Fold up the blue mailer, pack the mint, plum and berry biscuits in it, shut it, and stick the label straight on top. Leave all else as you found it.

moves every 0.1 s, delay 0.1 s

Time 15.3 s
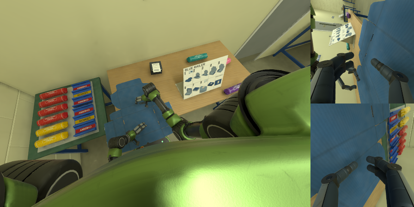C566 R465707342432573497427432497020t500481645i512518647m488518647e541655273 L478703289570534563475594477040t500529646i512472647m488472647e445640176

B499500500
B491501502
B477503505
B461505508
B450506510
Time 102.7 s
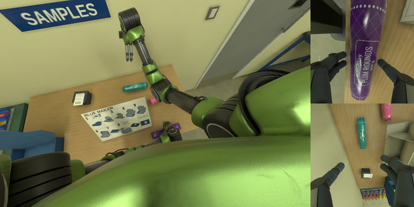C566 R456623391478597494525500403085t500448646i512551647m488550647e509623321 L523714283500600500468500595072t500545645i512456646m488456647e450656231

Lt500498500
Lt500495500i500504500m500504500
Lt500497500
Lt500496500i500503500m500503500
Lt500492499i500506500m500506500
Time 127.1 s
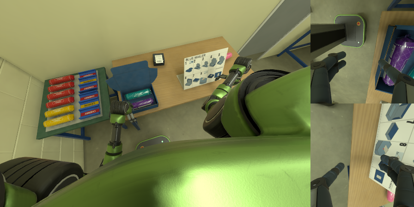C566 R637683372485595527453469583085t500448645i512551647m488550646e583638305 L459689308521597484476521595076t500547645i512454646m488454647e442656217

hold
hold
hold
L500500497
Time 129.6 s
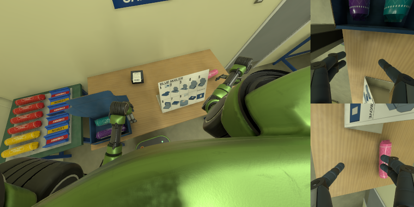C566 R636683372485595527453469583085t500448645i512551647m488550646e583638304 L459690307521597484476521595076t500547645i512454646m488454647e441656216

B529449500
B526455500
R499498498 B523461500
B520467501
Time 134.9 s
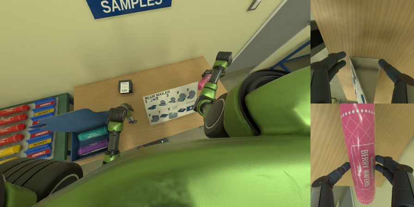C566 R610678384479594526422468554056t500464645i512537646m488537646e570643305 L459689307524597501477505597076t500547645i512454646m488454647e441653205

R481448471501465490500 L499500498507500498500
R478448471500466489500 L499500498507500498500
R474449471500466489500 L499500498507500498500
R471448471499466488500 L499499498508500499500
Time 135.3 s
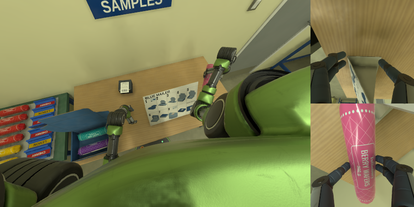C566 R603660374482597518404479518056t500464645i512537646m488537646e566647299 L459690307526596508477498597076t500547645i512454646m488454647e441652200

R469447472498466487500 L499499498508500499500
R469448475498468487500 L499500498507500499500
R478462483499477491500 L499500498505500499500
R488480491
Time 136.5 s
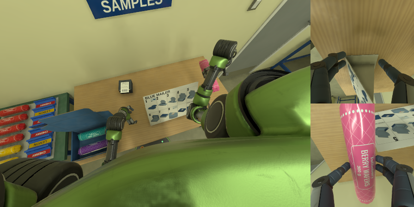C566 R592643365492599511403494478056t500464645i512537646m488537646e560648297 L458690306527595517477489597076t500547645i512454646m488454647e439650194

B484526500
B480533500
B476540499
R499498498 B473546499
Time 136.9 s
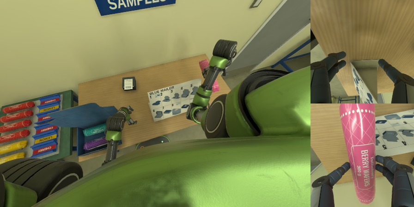C566 R592642364492599511403495478056t500464645i512537646m488537646e560648297 L458690306527595517477489597076t500547645i512454646m488454647e440650194

B470551500
B468555500
B466558499
B464561499
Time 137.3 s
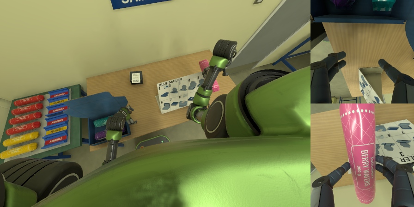C566 R593643365492599511403495478056t500464645i512537646m488537646e561648297 L459690307527595517477489597076t500547645i512454646m488454647e440650194

B463562500
B463562500
B464561499
B465560499
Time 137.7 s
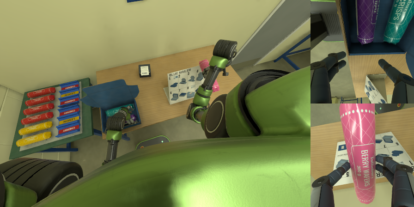C566 R593642365492599511403495478056t500464645i512537646m488537646e564648301 L459690307527595517477489597076t500547645i512454646m488454647e443650198

B466558500
B468554500
B471549500
B475544499
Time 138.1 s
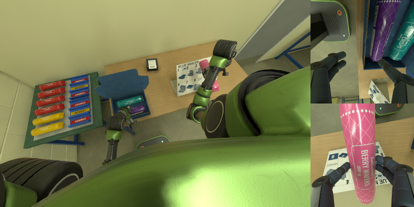C566 R593642365492599512403495478056t500464645i512537646m488537646e562648299 L459690307527595517477489597076t500547645i512454646m488454647e441650196

B478538500
B482531500
B486523500
B490516499
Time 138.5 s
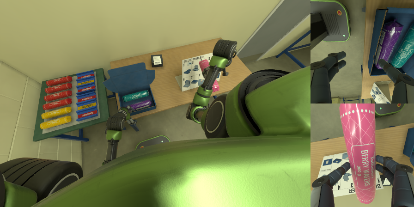C566 R593642366492599512403495478056t500464645i512537646m488537646e562648299 L459690307527595517477489597076t500547645i512454646m488454647e442650196

B495508500
hold
hold
hold
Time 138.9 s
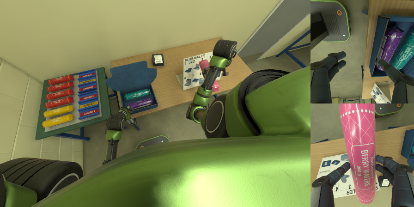C566 R593642365492599511403495478056t500464645i512537646m488537646e561648298 L459690307527595517477489597076t500547645i512454646m488454647e441650195

hold
hold
R495498496500499500500 L498499497
R477506496500492499500 L495500498500499500500
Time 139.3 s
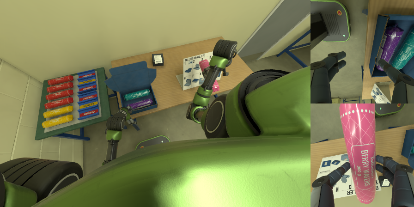C566 R592643365492599511403495477056t500464645i512537646m488537646e561648298 L459690307527595517477489597076t500547645i512454646m488454647e441650195

R457514496500485498500 L493500499500497500500
R442520494500479498500 L490500499500496500500
R436521493500477498500 L489499499500496500500
R434522492500477498500 L488499498500496500500
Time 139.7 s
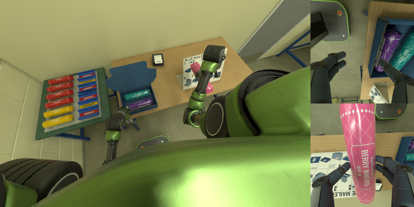C566 R573650363492599509411497455056t500464645i512537646m488537646e554652289 L456690307526595518473489596076t500547645i512454646m488454647e442650194

R434522492500477498500 L489499498500496500500
R435522492500476498500 L489500498500496500500
R436522492500476499500 L489500499501496500500
R436522493500476499500 L489500499501496500500
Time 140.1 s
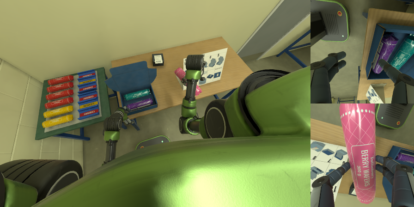C566 R554657362493600507424499434056t500464645i512537646m488537646e548655279 L452690307526595519469489594076t500547645i512454646m488454647e444650194

R436522493500477499500 L490499499500496500500
R435522493500477499500 L489499499500496500500
R435522493500477499500 L489499499500496500500
R435523493500476498500 L489500499500497500500
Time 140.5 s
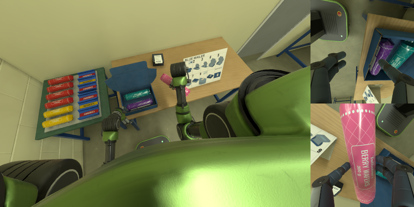C566 R532665360494600505445500416056t500464645i512537646m488537646e546656272 L449690307525595520464489593076t500547645i512454646m488454647e445649193

R435522493500476498500 L490500499500497500500
R435522493500476499500 L490499499500496500500
R435522493500477499500 L490499498500496500500
R435522493500477499500 L490499498500496500500
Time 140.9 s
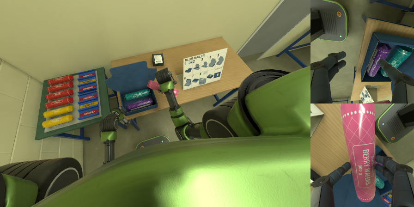C566 R507674357496600503474501403055t500465645i512537646m488537646e544656271 L445690307524595521460490591076t500547645i512454646m488454647e447649194

R435522493500477499500 L490500498500496500500
R435522494500477499500 L489500499500496500500
R436522494499477499500 L489500499500496501500
R435522494499477498500 L489499499500496501500
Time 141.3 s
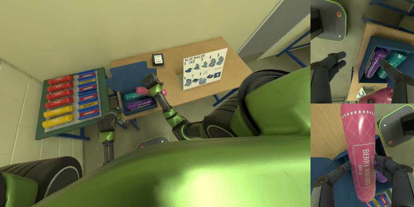C566 R487681355498600501498501400055t500465645i512537646m488537646e539655274 L441690307523595522456490589076t500547645i512454646m488454647e449649194

R436522494500477498500 L490499499500496500500
R439524494500478499500t500514497m500486497 L490499499501496500500
R446528496500480500500 L490499499501496500500
R464535499500487500500 L490499498500496500500
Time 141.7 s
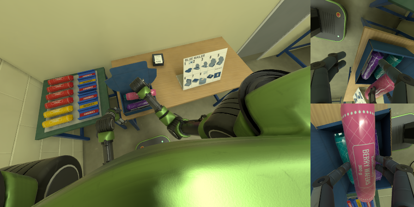C566 R467690353501600500524500403055t500465645i512537646m488537646e532653278 L438690307522595524452489587076t500547645i512454646m488454647e451649194

R481540502 L490499498500496500500
R494540505 L490499499500496500500
R499533506 L491500499500496501500
R501522501 L491500499500496501500
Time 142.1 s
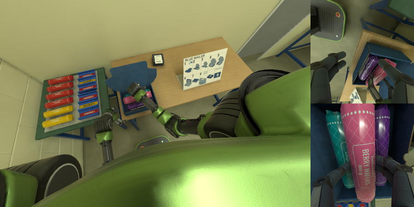C566 R461705355501600500529500404055t500465645i512537646m488537646e530653279 L434690306520595525447489584076t500547645i512454646m488454647e453649195

R503513494 L490500499500496500500
R504507488 L490499499500496500500
R504504488 L490499499500496500500
R503505494 L491499499500496500500
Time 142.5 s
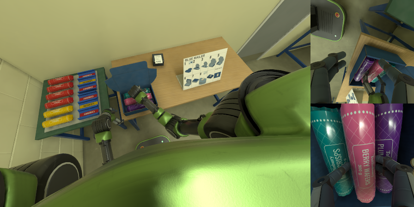C566 R462708352500600500529500404055t500465645i512537646m488537646e532653277 L430690306520595526444489582076t500547645i512454646m488454647e454650195

R501506501 L490500499500496500500
R499508505 L490500499500496500500
R499509504t500511499i500491499m500490499 L490500499500497501500
R500507502500499500500t500504500i500497500m500497500
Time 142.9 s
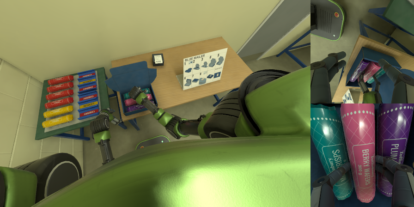C566 R462711353500600500529500404055t500465645i512537646m488536646e531653278 L427690307519595526440489579076t500547645i512454646m488454647e455650197

Rt500499500i500501500m500501500 L497499498
Rt500498500i500502500m500502500 L500499498500499500500
hold
hold
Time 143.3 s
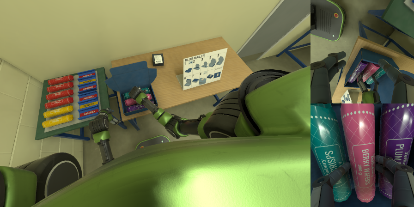C566 R462712353500600500530500405056t500464645i512537646m488537646e531653279 L426690306518595527439489579076t500547645i512454646m488454647e455650197

Rt500496500i500504500m500504500
Rt500495500i500505500m500505500
hold
Rt500494500i500505500m500506500
Rt500493500i500506500
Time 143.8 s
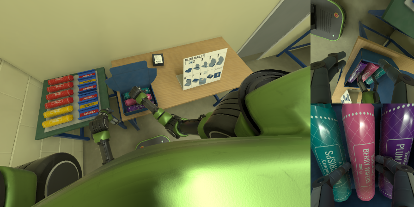C566 R462712353500600500530500405057t500464645i512538646m488538646e531653278 L426690306518595527439489579076t500547645i512454646m488454647e455650197

Rt500492500i500507500m500507500
Rt500491500
Ri500508500m500508500
Rt500490500
Rt500490500i500509500m500509500
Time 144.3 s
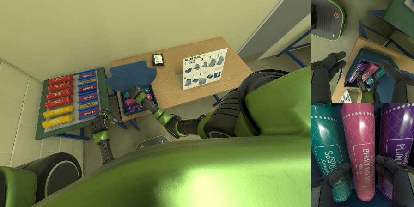C566 R462712353500600500530500405057t500464645i512538646m488538646e531653279 L426690306518595527439489579076t500547645i512454646m488454647e455650197

Rt500489500
Rt500489500i500510500m500510500
Rt500488500
Rt500488500i500510500m500511500
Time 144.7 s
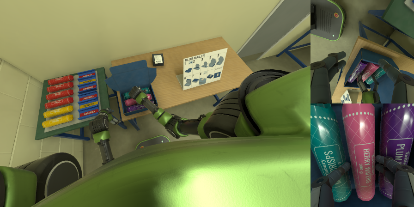C566 R462712353500600500530500405058t500463644i512539646m488538646e531653279 L426690306518595527439489579076t500547645i512454646m488454647e455650197

Rt500487500i500511500
Rm500512500
Rt500487500i500512499
Rt500486500m500512499
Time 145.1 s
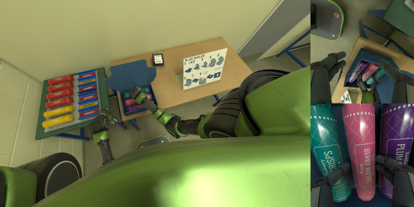C566 R462712353500600500530500405059t500462644i512539646m488539646e531653279 L426690306518595527439489579076t500547645i512454646m488454647e455650197

Rm500512499
Ri500512500m500513499
Rt500482500i500514500m500515500
Rt500480500i500515500m500516500
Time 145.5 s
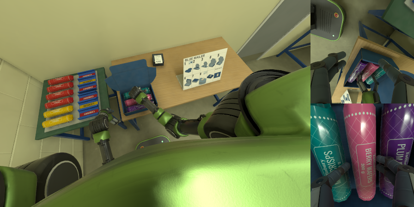C566 R462712353500600500530500405060t500462644i512540646m488540645e531653279 L426690306518595527439489579076t500547645i512454646m488454647e455650197

Rt500479500i500516500m500516500
Rt500478499m500517500
Rt500477499i500516500
Rt500476499i500517500m500518500
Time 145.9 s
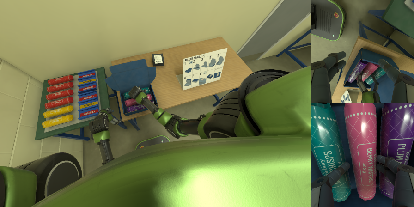C566 R462711354500600500530500405062t500461646i512541647m488541647e531653279 L426690307518595527439489579076t500547645i512454646m488454647e455650197

Rt500475499
Ri500518500m500519500
Rt500473498m500519499
Rt500472497i500519499m500520499
hold
Rt500471497i500520499m500521499
Rt500470496i500520498m500522498
Rt500469496i500521498
Rt500468496
Rt500467496i500522498m500523498
Rt500466495
Rt500465495i500523497m500524497
Rt500464494m500525497
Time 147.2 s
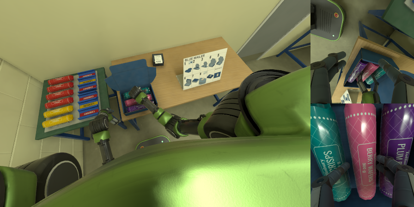C566 R462711354500600500530500405063t500461645i512541647m488541647e531653279 L426690307518595527439489579076t500547645i512454646m488454647e455650197

Ri500524497
Rt500463494m500526497
Ri500525497
Rm500527496
Ri500526496m500528496
hold
Ri500527496m500529496
R501504499
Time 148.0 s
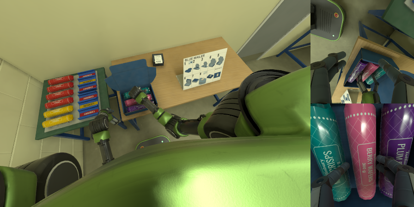C566 R462711354500600500530500405063t500461645i512541646m488541647e531653279 L426690307518595527439489579076t500547645i512454646m488454647e455650197

Ri500527497m500530496
Ri500528496
Rm500530495
Rm500531495
Ri500529496
Rm500532495
hold
Ri500530496
Rm500533494
hold
Ri500531496
Rm500533494
Rm500534494
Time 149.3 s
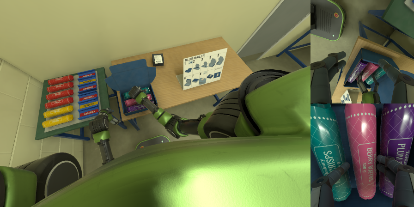C566 R462711354500600500530500405064t500461645i512542646m488542646e531653279 L426690307518595527439489579076t500547645i512454646m488454647e455650197

Ri500531496m500534495
hold
hold
hold
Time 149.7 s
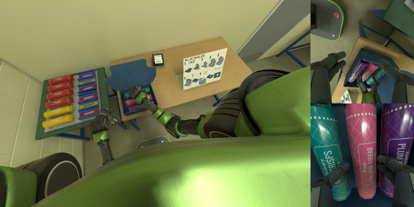C566 R462711354500600500530500405064t500462645i512543647m488543647e531653279 L426690307518595527439489579076t500547645i512454646m488454647e455650197

Ri500531495
hold
Rm500534494
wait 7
L501500501
hold
hold
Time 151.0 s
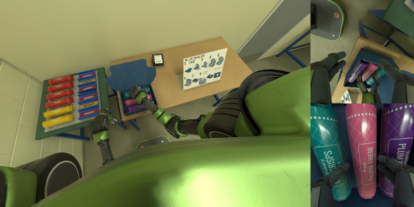C566 R462710354500600500530500405064t500462645i512543647m488543647e531653279 L426690307518595527439489579076t500547645i512454646m488454647e455650198

hold
R502492497 L495494511501500497500t500499500i500501500m500501500
R502477497t500462494i500531495m500535494 L489489522501499495500t500495500i500504500m500503500
R501464498 L483485530502499493500t500496500
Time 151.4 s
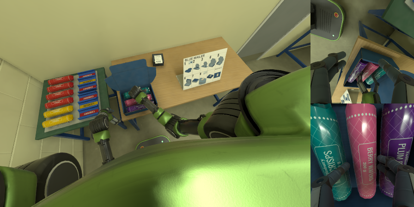C566 R462708354500600500530500405069t500459645i512545647m488545647e531653279 L425689309519594527439490579076t500547645i512454646m488454647e454652202

R501459498t500477496i500518496m500525494 L481485531502499492500t500496500m500503500
R501448500t500513503i500487502m500489502 L481485530503499492500t500491500i500507500m500508500
R506444501500501502500t500514505i500489503m500488504 L481484529503499492500t500496500i500504500m500505500
R523450508500506508500t500521504i500481503m500478505 L481484528503499492500i500502500m500502500
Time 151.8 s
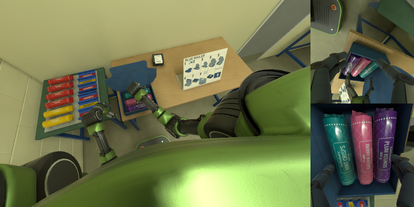C566 R462694353500600500530500405117t500433643i512565644m488570643e531653279 L419684319528591530437494578063t500540645i512460647m488459647e451655215

R542462517500510514500t500516502i500484502m500482503 L481484528504499492500t500494499i500506499m500505499
R557472524500512518500t500514501i500485501m500485501 L482485529504499492500t500498500i500502500m500502500
R562477526500512520500t500512500i500487500m500488500 L482485530504499493500t500493499i500505500m500505500
R562480526499510520500t500511500i500488500m500489500 L482485530504499493500t500499500i500501500m500501500
